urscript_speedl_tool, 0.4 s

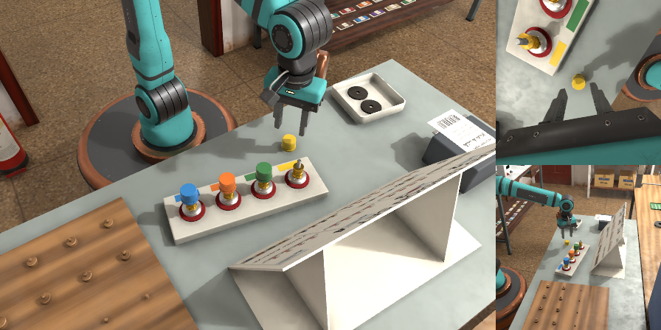R 84 596 613, 0 100 0, -91 0 42, 44. Camera 664, -1 76 65, 100 1 0

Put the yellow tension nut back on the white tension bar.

speedl(in_tool([0.000, 0.000, 0.007, 0.00, 0.00, 0.00]), a=5)
rq_move(154)
